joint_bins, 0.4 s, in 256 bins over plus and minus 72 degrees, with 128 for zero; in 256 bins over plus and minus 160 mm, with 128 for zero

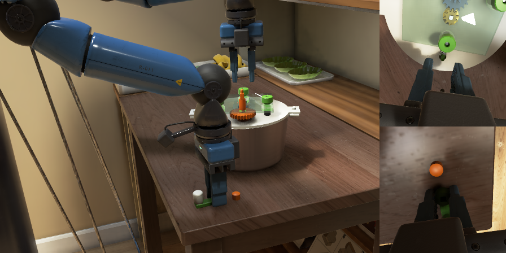R joints 8 -10 79 0 -70 -9, 334 -253 16, 0 0 -100, 1 -100 0, 21. L joints -32 19 76 0 -95 -80, 482 -32 184, 0 0 -100, -93 38 0, 28. Torso joints 845. Base. Camera 129 -961 447, 21 91 -36, 96 -25 -8

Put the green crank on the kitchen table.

128 128 128 128 128 128 96 128 128 124 128 132 127 76 128 128 128 128
